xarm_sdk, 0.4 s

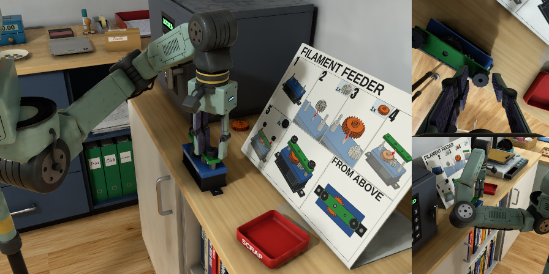R 583 -41 965, 0 -1 -100, 61 -79 1, 38. Base. Camera 343 -724 1405, 27 82 -50, 95 -31 0
arm.set_servo_cartesian([582.8, -40.9, 964.6, 179.6, 0.2, 37.6])
arm.set_gripper_position(268)
base.move(0.0, 0.0, 0.0)

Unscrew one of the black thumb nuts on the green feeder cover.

arm.set_servo_cartesian([583.9, -41.0, 964.5, 179.2, -0.1, 9.1])
